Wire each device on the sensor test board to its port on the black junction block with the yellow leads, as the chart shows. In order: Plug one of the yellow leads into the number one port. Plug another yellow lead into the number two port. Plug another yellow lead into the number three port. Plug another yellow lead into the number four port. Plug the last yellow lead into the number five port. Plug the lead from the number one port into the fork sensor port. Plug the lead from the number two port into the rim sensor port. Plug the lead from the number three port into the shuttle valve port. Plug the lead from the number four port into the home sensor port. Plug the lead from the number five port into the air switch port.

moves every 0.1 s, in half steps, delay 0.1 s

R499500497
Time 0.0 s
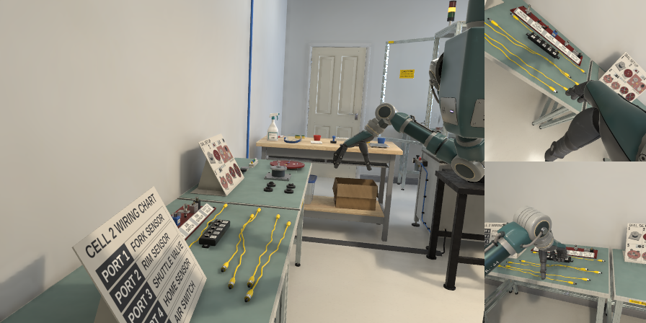C511 R606575607500600500403500525096t515488623i521606624m504606625r487607622l472604602e684557551

Rm500498500
Ri498500500m500481499r500489501l500498501
Ri496500500m500456485r500458494l502476507
Ri495500500m502445462r502437467l506446496
Rm502458456r503449447l507439468
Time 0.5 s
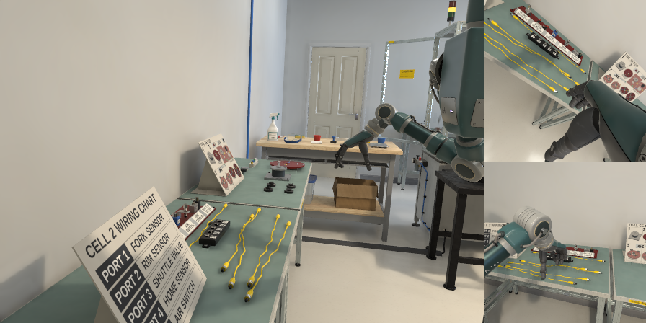C511 R606575607500600499403500525086t515488623i518605624m504573618r487578620l473590608e684557551

Ri498500500m502482469r502476456l505461455
Rl501489465
Rm500499494r500500496l500501483
Rm500500495r500500498
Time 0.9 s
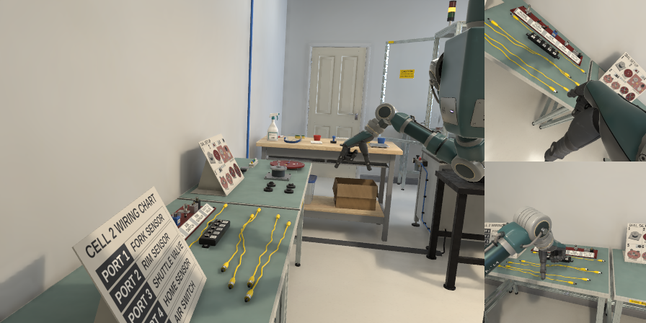C511 R606575607500600500403500525072t515488623i516605624m506544579r490539570l478539564e684557551

Rr500501496l501500497 B501498501
B504494503
Rr500500498 B508488507
Rr500500499 B512481510
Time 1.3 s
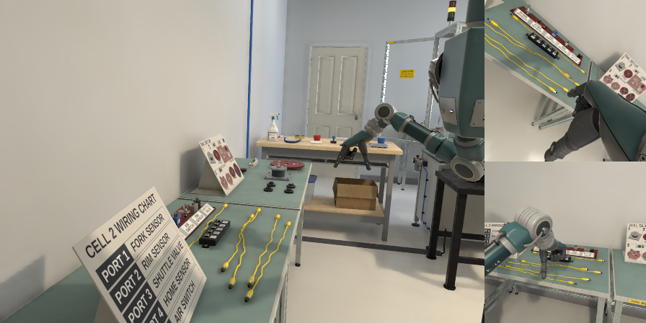C511 R605575608500600500403500524072t515488623i516605624m506544574r490540567l479539560e683557552

R496500502 B516475513
B520470516
B523465519
B525461521
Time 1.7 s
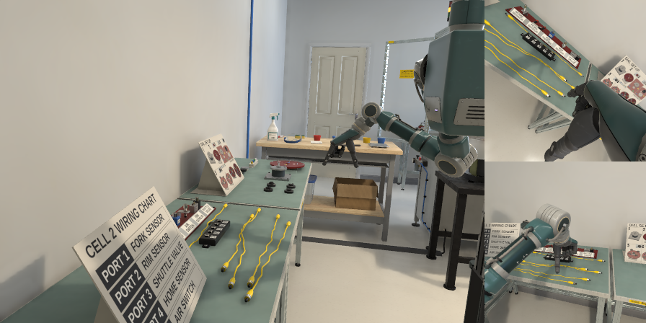C511 R595575619500600500402500520072t515488623i516605624m506544574r490540566l479539560e676557564

B528458523
B530455524
B531453526
B532452526
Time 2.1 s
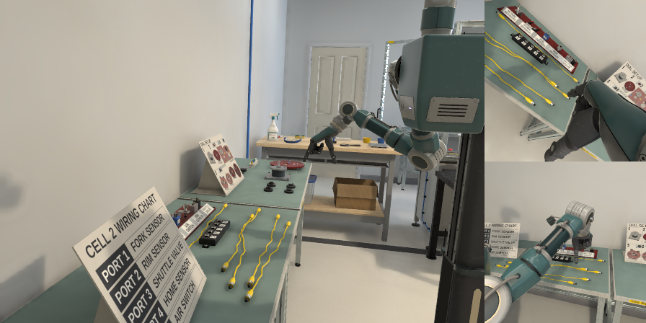C511 R578575635500600500401500513072t515488623i516605624m506544574r490540566l479539560e663557586

B532452527
B532452526
B531453526
B529455524
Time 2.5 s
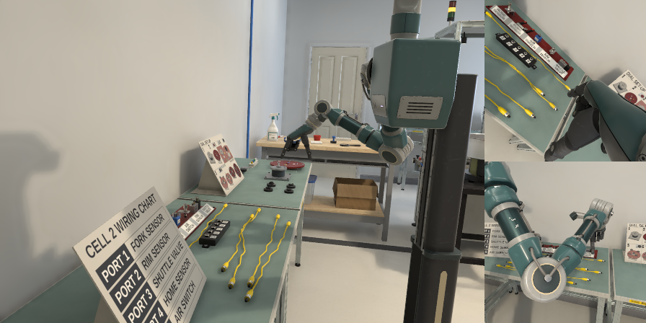C511 R557575652500600500400500506072t515488623i516605624m506544574r490540566l479539560e646557610

B527458523
B525462520
B523466518
B519471516
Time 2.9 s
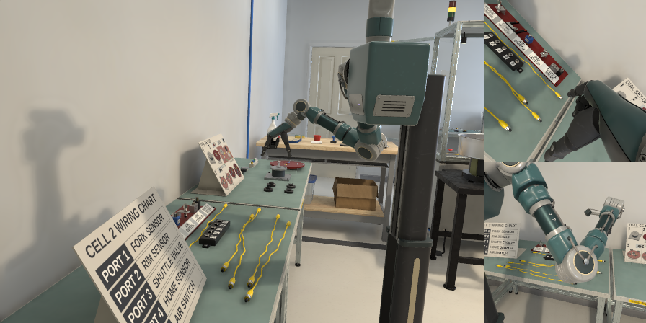C511 R538575666501600500400501499072t515488623i516605624m506544574r490540566l479539560e629557629

B515476514
B511481510
B508487506
hold
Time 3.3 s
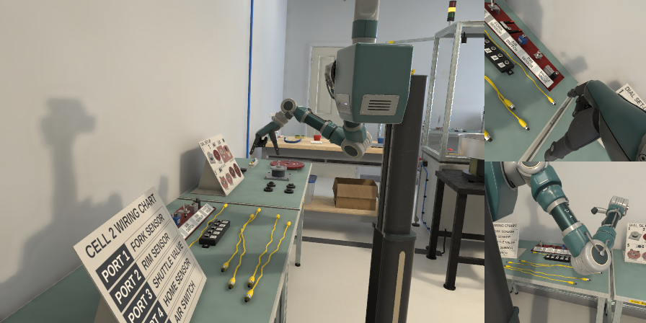C511 R527575672501600500400501495072t515488623i516605624m506544574r490540566l479539560e618557640

hold
hold
hold
hold
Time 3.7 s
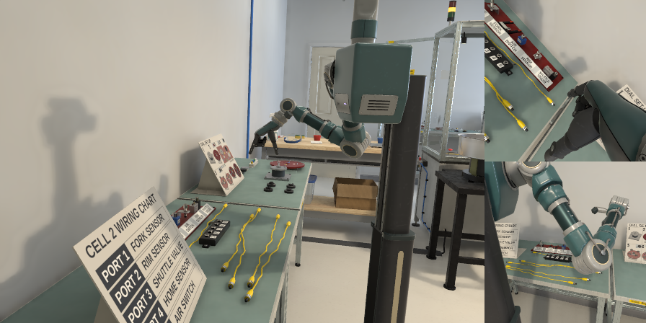C511 R527575672500600500400500495072t515488623i516605624m506544574r490540566l479539560e617557642

hold
hold
hold
hold
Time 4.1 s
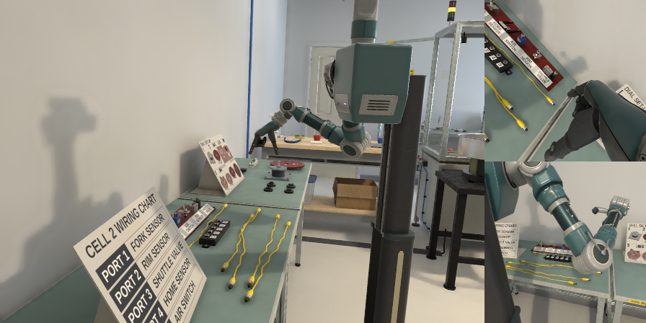C511 R527575673500600500400500495072t515488623i516605624m506544574r490540566l479539560e617557642

hold
hold
R495518485509502501500t500504501i500497501
R489542469521506501500t500509501i500491501
R484572447533510500500t500511501i500489501
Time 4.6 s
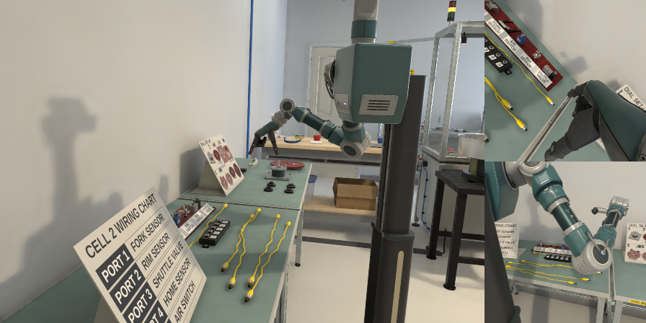C511 R526576672500600502400500496071t515489623i516605624m506544574r490540566l479539560e617558641

R477592431545514500500t500513500i500488500
R475600425550514499500t500512500i500487500
R472600425550514499500t500513500i500487500e501536394
R473602431549514498500t500514500i500487500e490532389
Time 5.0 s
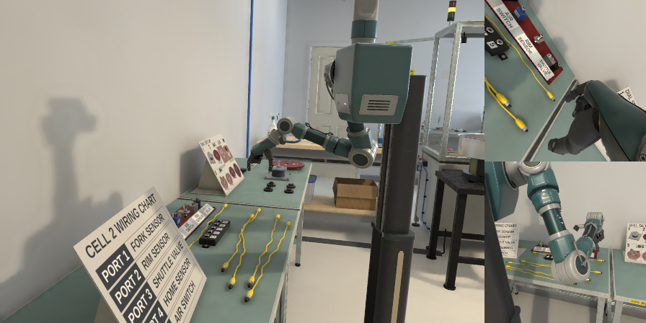C511 R522594661502595530400501505048t515504624i516589625m506544574r490540566l479539560e621566623

R474602436545512496500t500513500i500488500
R477600440541512495500t500510500i500488500e470524395
R480598449537510495500t500509500i500496500e473512445
R487590465528506497500t500501500i500496500e478508490
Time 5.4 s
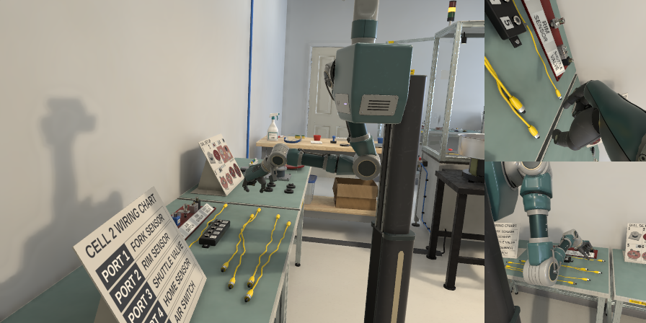C511 R517614649509581558401501515024t515519624i516573625m506544574r490540566l479539560e616572599

R495572482518502497500t500502500i499498500e483506515
R502548494508502498500t500501500i500497500e490504522
R503522499t501514497i501487497m500500498r500501498l500500498e495500516
Rt500502500i500499500m500500501r500501500l500500499
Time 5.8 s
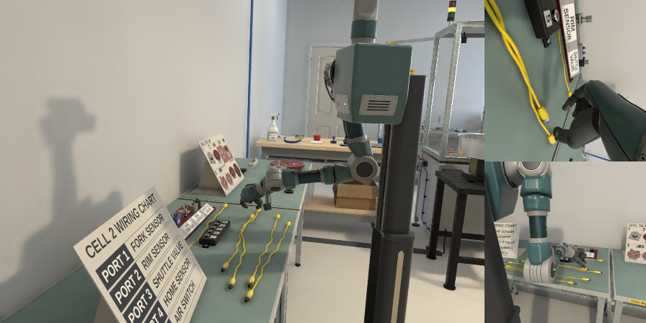C511 R515629644513571569402500518019t515523624i515570625m506544574r490540566l479539560e613573600

Rt501510498i501490498m500500499r500500499l500500499
Rt499495501i499506501m500500501r500500501l500500501
hold
hold
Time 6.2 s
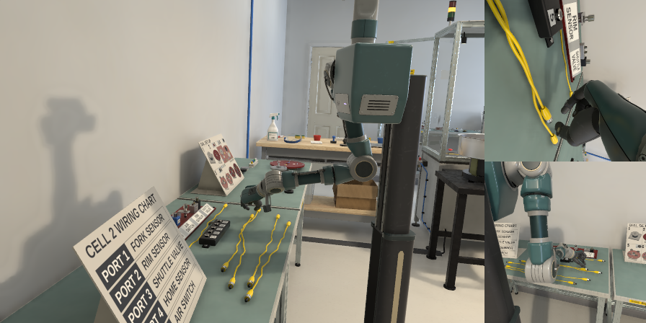C511 R515630644513571569402500518007t516531623i516562624m506543573r490540565l479539559e612573600

R501498498502500501500
hold
hold
hold
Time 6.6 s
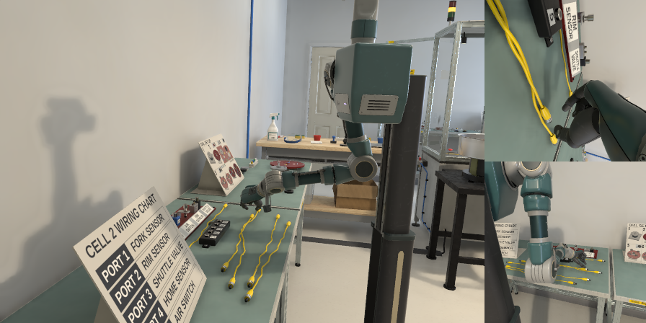C511 R515630645513571570402500518016t515525624i515569625m506543574r490541566l478539560e613573600

hold
R501502498e500500512
R502504497e499500521
R502506497e498498522
R500508496e497498519
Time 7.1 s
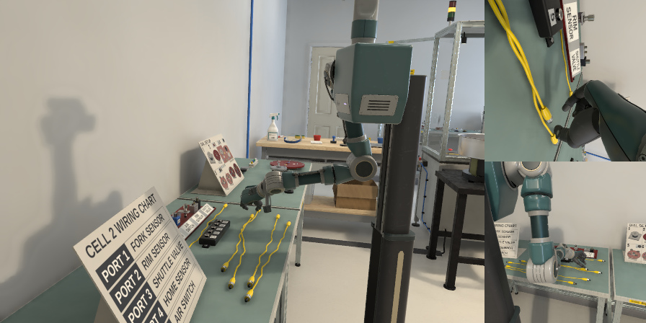C511 R515630644513571570402500518016t515525624i515569625m506543574r490541566l478539560e613573602

R500510496e495500518
R500510496e495500518
R500510496e494500520
R500510496e494500520
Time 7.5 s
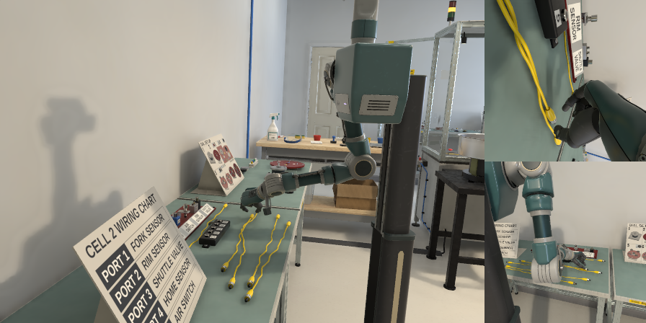C511 R515632644513571570402500518016t515525624i515569625m506543574r490541566l478539560e612573606

R499510497e493500519
R498510499e492498521
R498510499500502500500e492498521
R496508500e489500521
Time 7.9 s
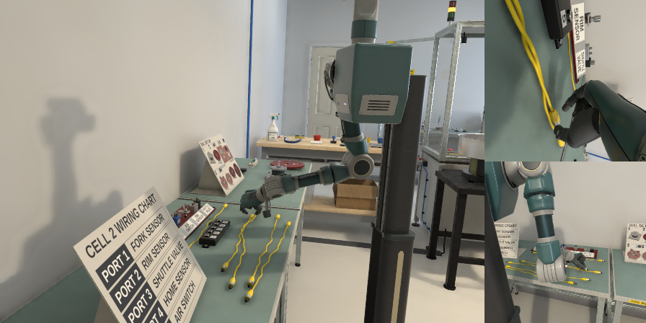C511 R515634644513571570402500518016t515525624i515569625m506543574r490541566l478539560e611572610

R493504500e489500521
R493500500e489498521
R490498501e486498522
R490500501e486500517
